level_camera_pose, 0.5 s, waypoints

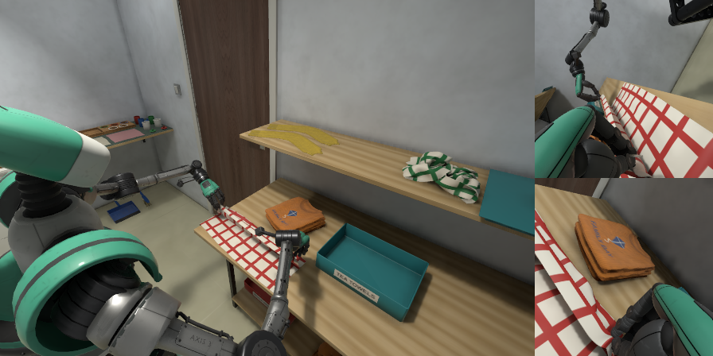R 84 700 634, 3 100 7, 37 -7 92, 0, tips 15 36 123, 22 47 125, 3 44 124, -13 47 122, -28 49 109. L -251 705 926, 41 90 -12, -40 30 87, 0, tips 16 -42 125, 22 -50 126, 7 -48 126, -13 -47 122, -28 -48 109. Base. Camera 786, -1 51 86, 100 1 0
R521675409503600507537493592000t500500500i500500500m500500500r500500500l500500500 L437676481541590488460530587000t500500500i500500500m500500500r500500500l500500500 B500500500

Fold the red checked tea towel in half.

R517678405503600509537491592000t503521491i497485492m501495497 L435679480540591487464528589001t503471485i497519491m498509495
